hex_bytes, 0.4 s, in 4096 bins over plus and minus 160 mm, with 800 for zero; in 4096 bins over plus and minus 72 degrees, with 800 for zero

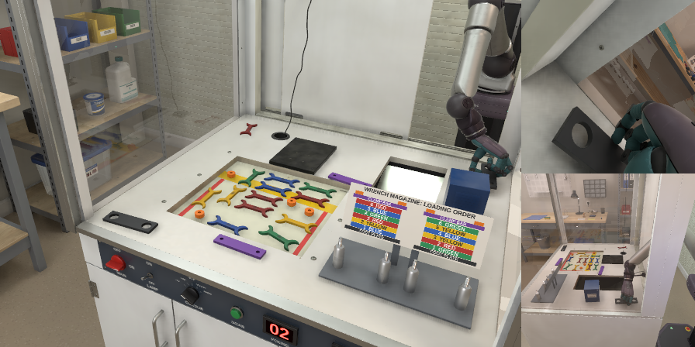R 696 676 1196, -4 98 -21, 92 -5 -40, 23, tips 16 20 107, 17 73 107, 6 43 70, -10 40 61, -21 39 55. Base. Camera 693, 0 49 87, 100 -1 0

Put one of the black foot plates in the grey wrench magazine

7B381366D800800800EAA8007F48087FA80D8068008017DB8018067DE7F97FE7ED800800800
